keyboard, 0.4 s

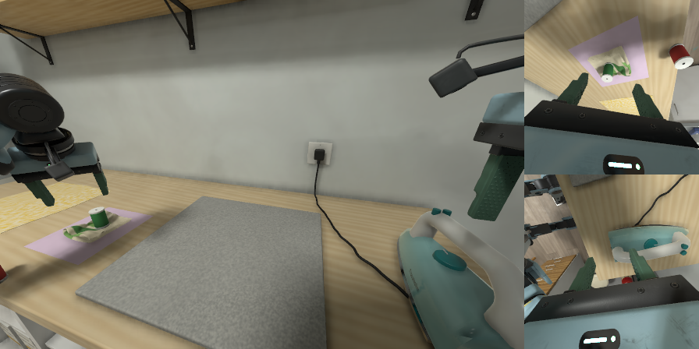R 243 105 139, 0 100 0, 28 0 96, 61. L -421 179 361, -25 91 33, -80 -1 -60, 80. Camera 322, 0 34 94, 100 0 0

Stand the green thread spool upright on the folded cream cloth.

esc
